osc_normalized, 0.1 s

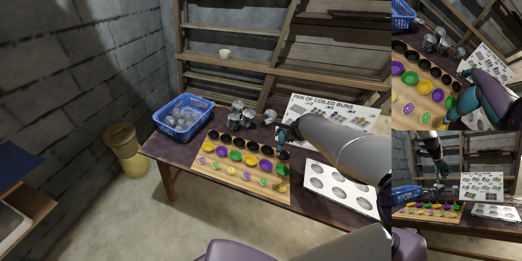R 541 11 242, 0 0 -100, 100 0 0, 96, tips 15 -12 123, 23 105 124, 6 106 125, -10 40 72, -22 37 71. Camera 18 184 744, 66 26 -70, 36 -93 0

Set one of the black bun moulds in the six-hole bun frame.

[0.000, 0.000, 0.000, 0.000, 0.000, 0.000, -1.00, 0.000, 0.000, 0.000, 0.000, 0.000, 0.000, 0.000, 0.000, 0.000, 0.000, 0.000, 0.000, 0.000, 0.000, 0.000]
